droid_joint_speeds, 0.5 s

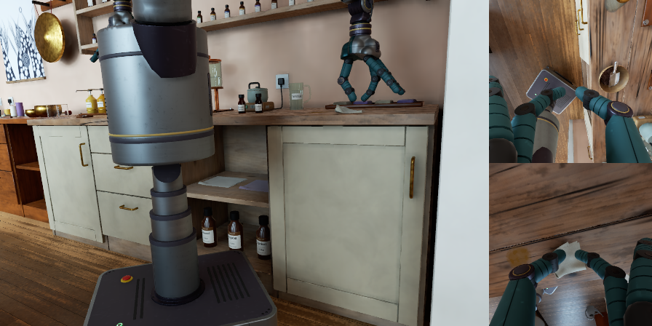R joints -30 72 -27 67 9 51 71, 803 58 968, -1 0 -100, 52 -85 -1, 20, tips 0 -26 232, 37 155 215, 0 23 235, -37 164 207. L joints -6 15 -129 133 33 44 74, -119 602 1176, 0 1 -100, 79 61 0, 22, tips 0 27 232, 37 -160 210, 0 -24 234, -37 -164 207. Torso joints 241. Camera -14 -1203 992, 24 95 -20, 97 -25 -5

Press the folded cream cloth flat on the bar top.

[0.00, 0.06, -0.04, -0.03, 0.06, -0.01, 0.18, 0.90, 0.000, 0.000, 0.000, 0.000, 0.004, -0.003, 0.000, 0.000, 0.000, 0.000, 0.000, 0.000, 0.00, 0.00, 0.00, 0.00, 0.00, 0.00, 0.00, 0.89, 0.000, 0.000, 0.000, 0.000, 0.000, 0.000, 0.000, 0.000, 0.000, 0.000, 0.000, 0.000, 0.000]
